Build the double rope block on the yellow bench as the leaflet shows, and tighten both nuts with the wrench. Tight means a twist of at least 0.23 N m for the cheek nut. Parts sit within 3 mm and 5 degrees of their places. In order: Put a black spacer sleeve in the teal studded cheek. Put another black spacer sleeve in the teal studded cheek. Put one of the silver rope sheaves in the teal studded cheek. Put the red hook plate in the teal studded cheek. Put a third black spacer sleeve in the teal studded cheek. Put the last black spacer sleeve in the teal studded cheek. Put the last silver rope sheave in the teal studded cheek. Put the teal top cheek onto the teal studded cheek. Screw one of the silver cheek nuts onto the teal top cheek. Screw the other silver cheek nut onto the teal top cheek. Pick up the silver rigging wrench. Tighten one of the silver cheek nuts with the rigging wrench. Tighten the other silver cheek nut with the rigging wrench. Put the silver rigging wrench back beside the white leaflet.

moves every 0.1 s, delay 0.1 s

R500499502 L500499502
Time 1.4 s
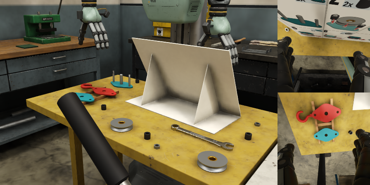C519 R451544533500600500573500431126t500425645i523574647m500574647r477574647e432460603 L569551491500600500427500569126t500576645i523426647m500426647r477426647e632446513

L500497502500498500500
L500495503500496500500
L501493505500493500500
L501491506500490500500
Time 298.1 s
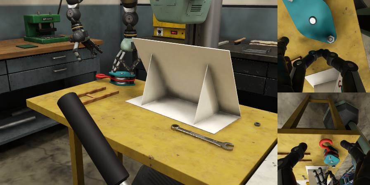C519 R430574608528594481555500584072t500454645i523603629m500544647r477602629e438472682 L490579571500600500594500533000t500505643i523422645m500495647r477416643e491454518

R509508493493494489500 L499499493500484500500
R510508493494494489500 L499499494500484500500
R510508492494494489500 L499499494500485501500
R511509492494494489500 L500500495500488501500
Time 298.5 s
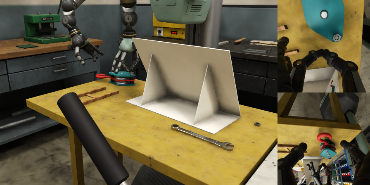C519 R434578604546585476547500588072t500454645i523603629m500544647r477602629e436477678 L489579568500600500584500555000t500505643i523422645m500495647r477416643e492455514

R512511491494494489500 L500500496500492500500
R513512491495495491500 L501500498500496500500
R514512492497496493500
R513511493498498496500
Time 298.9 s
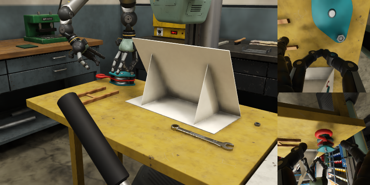C519 R439583600561575474539500592072t500454645i523603629m500544647r477602629e433482671 L489579566500600500578500563000t500505643i523422645m500495647r477416643e493456512

R511510494 L501499500500500500500
R509508497500500500500
R507505498
R505503499
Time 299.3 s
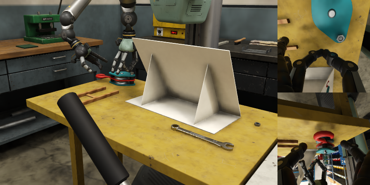C519 R443587598563573474538500593072t500454645i523603629m500544647r477602629e433486668 L489579566500600500578500563000t500505643i523422645m500495647r477416643e493456512

hold
hold
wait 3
R502498498
hold
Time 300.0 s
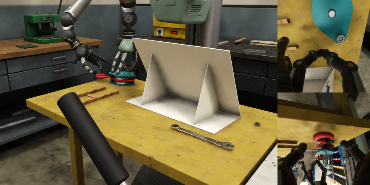C519 R444588598563573474538501592072t500454645i523603629m500544647r477602629e433486668 L489579566500600500578500563000t500505643i523422645m500495647r477416643e493456512

hold
hold
R503502499
R505505498
R508508498
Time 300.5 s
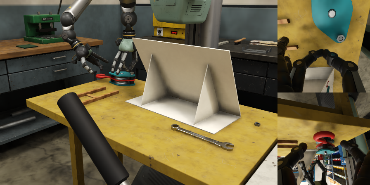C519 R445588598563573474538501592072t500454645i523603629m500544647r477602629e433487668 L489579566500600500578500563000t500505643i523422645m500495647r477416643e493456512

R509510498
R509509498
R508507497
R507506498
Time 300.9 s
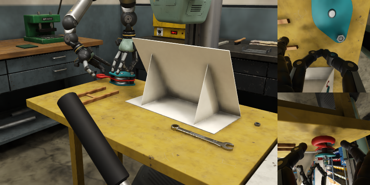C519 R447592597563573474538500592072t500454645i523603629m500544647r477602629e433489667 L489579566500600500578500563000t500505643i523422645m500495647r477416643e493456512

R505504499501500500500
R503501499
hold
hold
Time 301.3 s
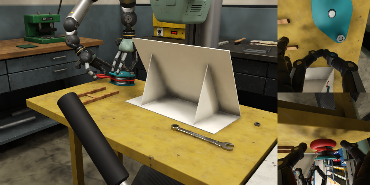C519 R449594596563573474538500593072t500454645i523603629m500544647r477602629e433491666 L489579566500600500578500563000t500505643i523422645m500495647r477416643e493456512

Rt500501500m500498500
Rt500505500m500495500
hold
Rt500505500m500495500
Rt500505500m500495500
Rt500505500m500495500
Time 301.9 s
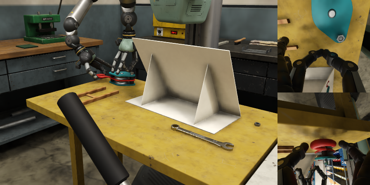C519 R449594596563573474538500593063t500458645i523603629m500539647r477602629e433491666 L489579566500600500578500563000t500505643i523422645m500495647r477416643e493456512

Rt500505500m500495500
Rt500505500m500495500
Rt500501500m500499500
Rt500508499i500498501m500488498r500499501
Rt500515497i500496504m500477494r500496504
Rt500521495i500494505m500469491r500494505
Ri500494505m500471491r500493506
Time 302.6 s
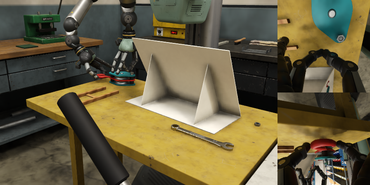C519 R449594596563573474538500593053t500462645i523600631m500534647r477601630e433491666 L489579566500600500578500563000t500505643i523422645m500495647r477416643e493456512

Rt500522495i500494505m500470491r500494505
Ri500494505r500494505
Ri500493505r500494505
hold
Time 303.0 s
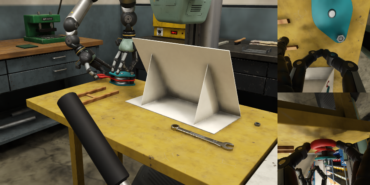C519 R449594596563573474538500593052t500463645i523594636m500533646r477594636e433491666 L489579566500600500578500563000t500505643i523422645m500495647r477416643e493456512

hold
Rt500521495i500497502r500499501 Lt500495498m500510495
Lt500511505i500502501m500496502r500499499
Lt500537510i500503502m500471507r500504502
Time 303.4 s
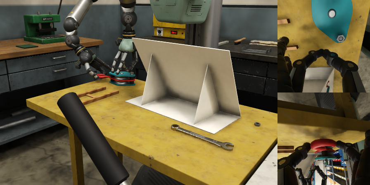C519 R449594596563573474538500593052t500463645i523588640m500533646r477588640e433491666 L489579566500600500578500563000t500505644i523422645m500495647r477416643e493456512

Lt500559505i500504502m500443504r500508503
Lt500555500m500446500r500505501
Lm500462496r500504501
Lt500525493m500480495r500503500
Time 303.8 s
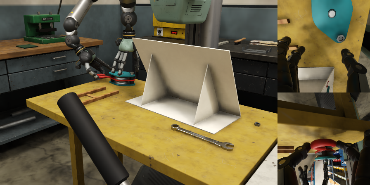C519 R449594596563573474538500593052t500463645i523587641m500533646r477589640e433491666 L489579566500600500578500563094t500556651i523425647m500444652r477428649e493456512

Lt500514495m500486495r500497497
Lt500509497m500491497
L502499500500494500500t500502498i500504500m500498498r500498496
L502499500500484500500t500497498i500507500m500505499r500503497
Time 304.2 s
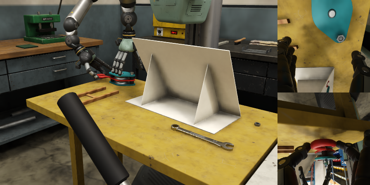C519 R449594596563573474538500593052t500463645i523587641m500533646r477589640e433491666 L489579566500600500577500564126t500573646i523426647m500428647r477429648e493456512

R502499500500502500500 L501499500500471500500t500492499i500510500m500509500r500508499
R503500500500503500500 L501499500500458500500t500491499i500510499m500510499r500510499
R504500500500503500500 L501500499500452501500t500490500i500511500m500510500r500510500e501509493
R505499500500504500500t500521495m500472491e501500506 L502500499500450501500t500492500i500511500m500511500r500511500
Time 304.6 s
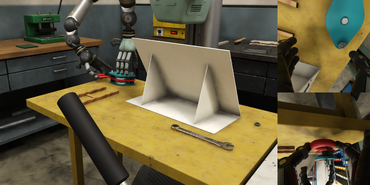C519 R449594597562573473541500591046t500466644i523587641m500530646r477589640e433491668 L489579566500600500535500594108t500564645i523438647m500438647r477438647e493459510

R505499500500505500500 L502499499500450500500t500494500i500511500m500511500r500511500
R506500500500504500500 L502499500500450500500t500494500i500511500m500511500r500511500
R507501501500504500500 L502499500500449500500t500494500i500511500m500511500r500511500
R507501501500505500500 L502499499500450500500t500493500i500511500m500511500r500511500
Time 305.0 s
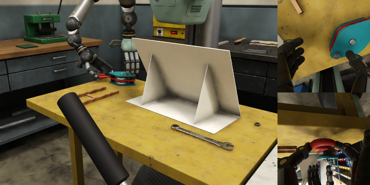C519 R450594597560573469546500589044t500467644i523587641m500528645r477589640e434491671 L489579567500600500460500592088t500557646i523451647m500451647r477451647e493464507

R508501500500505500500 L501500499500450501500t500492499i500512500m500512500r500511500e500509494
R508501499500505500500 L501500499500449501500t500490500i500512500m500512500r500512500
R507501499500505500500 L502500500500450500500t500490500i500512500m500512500r500512500
R507501499500505500500 L502499500500450500500t500490500i500512500m500512500r500512500
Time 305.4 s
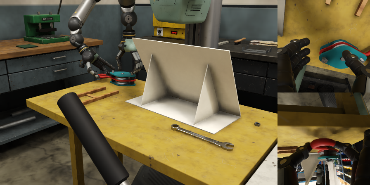C519 R451594597558573465552500585044t500467644i523587641m500528645r477589640e436491675 L489579567499600500407499538067t500549645i523464647m500464647r477464647e493468504

R507501499500505500500 L501499499500450500500t500490500i500511500m500512500r500512500e501508496
R507501498500506500500 L501499499500450500500t500490500i500506500m500505500r500506500
R507501498500506500500 L502499500500449500500t500489500i500505500m500505500r500505500
R507501498499506500500 L501499499500449501500t500489500
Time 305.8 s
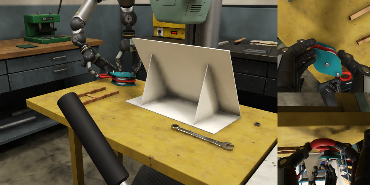C519 R452594598556574462557500582043t500467644i523587641m500528645r477589640e437492679 L489579567500600499407500462045t500538645i523475647m500475647r477475647e494473502

R506501498499506500500 L501500499500450501500t500488500e501509497
R506501498500506500500 L502500499500450500500t500497499i500502499m500502499r500502499e500502500
R506501498500506500500 L502500500501449500500t500494498i500504499m500504499r500504499e499494503
R506501498500505500500 L502499500501450500500t500497500i500499500m500499500r500500499
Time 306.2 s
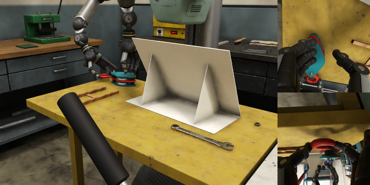C519 R453594598553574458563500578043t500467644i523587641m500528645r477589640e439492683 L489579567500600499460499408033t500528645i523478646m500478646r477478646e494476501

R506501498500504500500t500515496m500480495 L502500499500449500500t500496499i500501500m500501500r500501500
R506502498500503500500t500511498i500502499m500486498r500502499 L502500498500450500500t500493498i500502499m500502499r500502499e500499502
Rt500506499i500504497m500493500r500504497 L501499499500455500500t500498500i500499500m500499500r500499500e499491503
Rt500505499i500506496m500494500r500505496 L501499500500465500500r500498501
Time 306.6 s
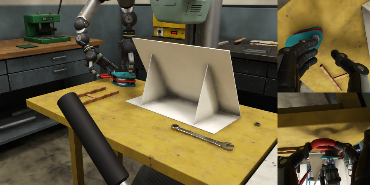C519 R454594598551573456565500576044t500467645i523588641m500529645r477590639e440492685 L489579567500600500535500406026t500523644i523480646m500480646r477480646e494476501

R505501497500502499500i500507495r500506496 L501499499500479500500
Ri500508494r500506495 L502500499500491500500t500501501
R504502498500501500500m500490499r500506495
Rt500507499m500488499
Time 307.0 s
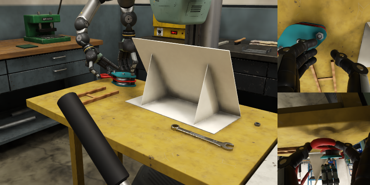C519 R454594598551573455566500575046t500467644i523594636m500531646r477592638e441493686 L489579567501600500559499419028t500524645i523478646m500478646r477477647e494476501

R504501499t500508499i500502499m500487498r500504497
Rt500509499i500501499m500485498 L502499500500499501500
R503502499 L503499502500498501500
Rt500511498i500499501m500483496r500502499 L505500505500496500500
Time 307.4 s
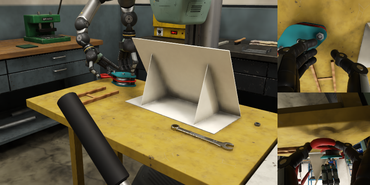C519 R454594598551573455567500575046t500467645i523595635m500530646r477594637e441493686 L489579567500600499560500420029t500524645i523478646m500478646r477477647e494476501

R504503499t500512498i500497502m500482496 L506501508501495500500
Rt500513497m500481495r500499500 L507502509501494500500
Rt500514497m500480495r500499501 L507502509500493500500
Ri500497502m500478495r500497502 L506503508500493500500
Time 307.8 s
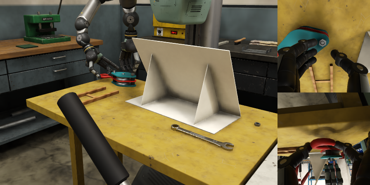C519 R454594598551573454567500575045t500467645i523592637m500530646r477594637e441493686 L491580571500600500566500425029t500524645i523478646m500478646r477477647e493477504

Rt500515497i500495503m500477494r500495503 L505505507500495500500
Rt500516496m500476493r500497502 L504507504500497500500
Rt500517496i500495503m500475493r500496502 L503508501
Rt500518495i500495503m500474492r500495503 L502507500
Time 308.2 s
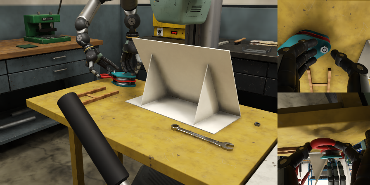C519 R454594598551573454567500575045t500467645i523588640m500530646r477590639e441493686 L493583573500600500571500430029t500524645i523478646m500478646r477477647e491480507

Rt500519495i500495503m500472491 L501505499
Ri500496502m500471491r500494503 L501503499
hold
Rt500519495i500497501r500495502
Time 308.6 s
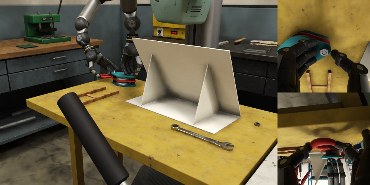C519 R454594598551573454567500575044t500467644i523583643m500530646r477584642e441493686 L492585573500600500571500430029t500524645i523478646m500478646r477477647e491482507

Ri500497501r500495502
Ri500496502
hold
L502500499500501501500e499496501
Lt500496500i500503500m500503500r500504500
L501499499500501500500t500495500i500504500m500504500r500506500
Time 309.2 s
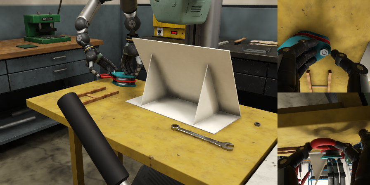C519 R454594598551573454567500575044t500467644i523578645m500530646r477578645e441493686 L493585573500600500571500429029t500524645i523478646m500478646r477477647e491482507

Lt500495500i500504500m500504500
Lt500495500i500504500m500504500r500506500
Lt500495500i500504500m500504500r500506500
Lt500495500i500504500m500504500r500506500
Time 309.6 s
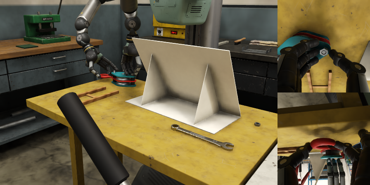C519 R454594598551573454567500575044t500467644i523578645m500530646r477578645e441493686 L493585573500600500570500428020t500519645i523482646m500482646r477483647e491481507

Lt500495500i500504500m500504500r500506500
Lt500500499i500504500m500504500r500506499
Lt500500499i500504500m500499500r500506499
Li500504501r500506500
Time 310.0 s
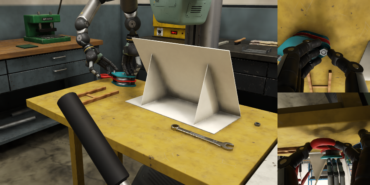C519 R454594598551573454567500575044t500467644i523578645m500530646r477578645e441493686 L493585573500600500570500428014t500516645i523486646m500485647r477490647e491481507

Li500504500
Li500505500
Li500506500
Li500501500
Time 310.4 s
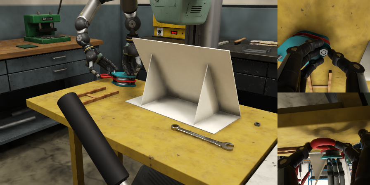C519 R454594598551573454567500575044t500467644i523578645m500530646r477578645e441493686 L493585573500600500570500428016t500517645i523491647m500484647r477495647e491481507

Lt500495499i500501499m500503499r500503499
Lt500490496i500502497m500505498r500505497
Lt500487495i500504497m500507498r500507497
Lt500489495
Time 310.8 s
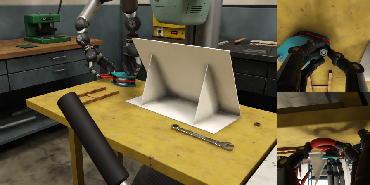C519 R454594598551573454567500575044t500467644i523578645m500530646r477578645e441493686 L493585573500600500570500428014t500516644i523494646m500484646r477498646e491481507

Li500503500m500507498
L501499501500503500500i500502500
L501499501500509500500m500508498
L501499500500516500500t500491497
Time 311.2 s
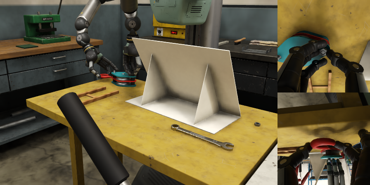C519 R454594598551573454567500575044t500467644i523578645m500530646r477578645e441493686 L493585573500600500569500427012t500514644i523498644m500484646r477503644e491481507

L501499501500523500500
L501499501500527501500m500509497
L501500500501528501500t500490496i500501500r500501500
L501500500500529500500e499492502
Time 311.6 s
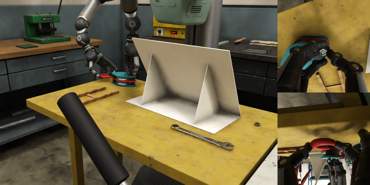C519 R454594598551573454567500575044t500467644i523578645m500530646r477578645e441493686 L493585573500600500542500409012t500514644i523498644m500484647r477503644e491480508

L502499500500529500500
L502499501500528500500m500510497
L502499500500528500500
L502499500500528500500
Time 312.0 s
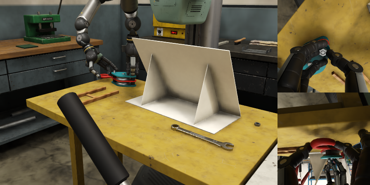C519 R454594598551573454567500575044t500467644i523578645m500530646r477578645e441493686 L493585573500600500500500400012t500514644i523499644m500484647r477504644e490477509

L502499500500528500500
L502499500500528500500i500501500e499491505
L502499500500528500500
L502499500500529500500
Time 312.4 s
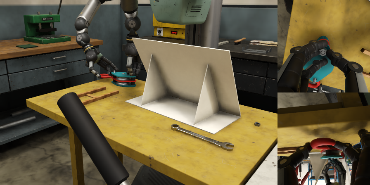C519 R454594598551573454567500575044t500467644i523578645m500530646r477578645e441493686 L493585573500600500459500409012t500514644i523499644m500484647r477504644e490474511

L502499500500529500500
L502499499500528500500
L503499499500528500500
L503499499500528500500
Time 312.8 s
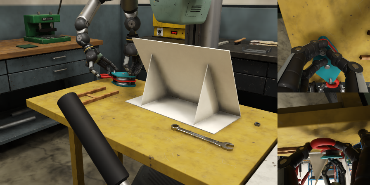C519 R454594598551573454567500575044t500467644i523578645m500530646r477578645e441493686 L493585574500600500424500435012t500514644i523500644m500484647r477504644e490471512

L503499499499528500500m500511496r500501500e499491506
L503499499499528500500
L503499499500528500500
L503500499500528500500
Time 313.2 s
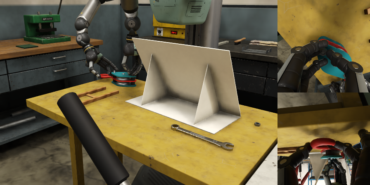C519 R454594598551573454567500575044t500467644i523578645m500530646r477578645e441493686 L493585574499600500404499473012t500514644i523500644m500484647r477504644e490468514

L503500499500528500500
L503499498500525500500e500492505
L503499498500520500500
L502499498500512500500
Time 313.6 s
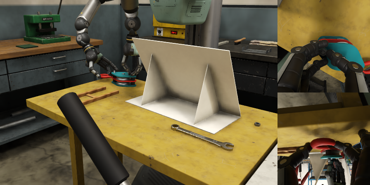C519 R454594598551573454567500575044t500467644i523578645m500530646r477578645e441493686 L493585574499600500401499514012t500514644i523500644m500484647r477505644e489465516

hold
hold
L502500498499506500500
L502500498499513500500
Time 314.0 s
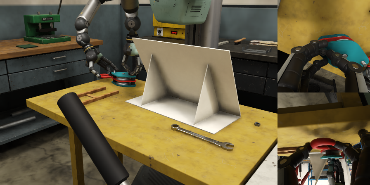C519 R454594598551573454567500575044t500467644i523578645m500530646r477578645e441493686 L493585574499600501403499525012t500514644i523500644m500484647r477505644e490464516

L502499498500520500500
L502499498500525500500
L502499498500527500500
L502499498500527501500
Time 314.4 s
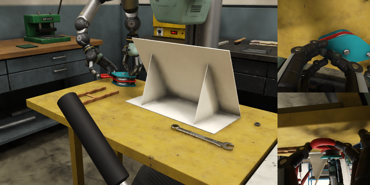C519 R454594598551573454567500575044t500467644i523578645m500530646r477578645e441493686 L493585574499600501415499552012t500514644i523500644m500484647r477505644e489463518

L502500498499528501500e500492507
L501500498499528500500
L501499497499528500500e501504495
L501499497500528500500
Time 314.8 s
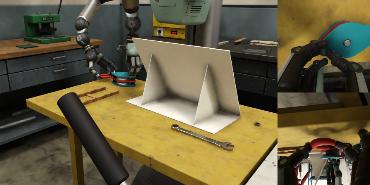C519 R454594598551573454567500575044t500467644i523578645m500529646r477578645e441493686 L494585574499600500444499583012t500514644i523500644m500484647r477505644e489460520

L501500497500527500500
L501500498500528500500
L501499498499528500500t500490497m500511496
L501499498499528501500e499505496
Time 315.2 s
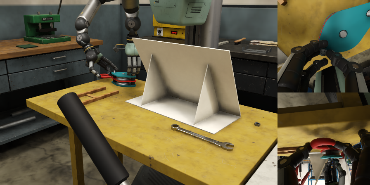C519 R454594598551573454567500575044t500467644i523578645m500529646r477578645e441494687 L494585573500600501484499599012t500514644i523500644m500484647r477505644e490460520

L501500498500528501500
L500500497500528500500m500512496
L500500498500528500500i500501500
L500500498500528500500
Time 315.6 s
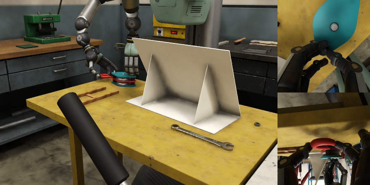C519 R454594598551573454567500575044t500467644i523578645m500530646r477578645e441493686 L494585573500600501527499596012t500514645i523500644m500484647r477505644e490461519

L500500498500528501500e500506496
L500500499500528501500
L500500499500528500500m500512495
L500500499499528500500
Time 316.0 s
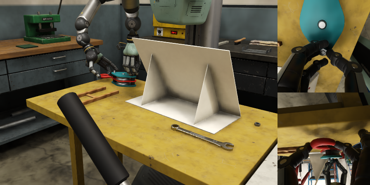C519 R454594598551573454567500574044t500467644i523578645m500530646r477578645e441493686 L493585573500600501565499576012t500514645i523500644m500484647r477505644e490461519

L500499499499528501500
L499499499500527501500
L499499499500523501500
L500499499500516500500
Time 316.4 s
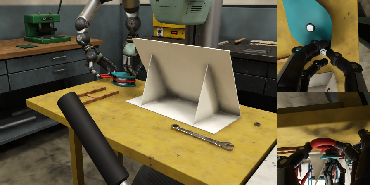C519 R454594598551573454567500574044t500467644i523578645m500529646r477578645e441493686 L493585573500600500590500543012t500514645i523501644m500484647r477505644e490459521

L500500500500508500500
L499500500
hold
hold
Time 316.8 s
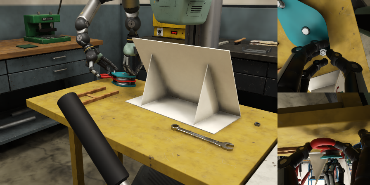C519 R454594598551573454567500574044t500467644i523578645m500529646r477578645e441493686 L493585573501600500596499528012t500514645i523501644m500484647r477505644e490458522

Lt500495498m500506498
Lt500501500m500501500
Li500499500m500499500r500499500
hold
Lt500500499i500498500m500499500r500498500
Lt500501500i500498500m500498500r500498500
Lt500504500i500494501m500495500r500494501
Lt500508500i500485502m500492500r500485502
Lt500512499i500483501m500490499r500478502
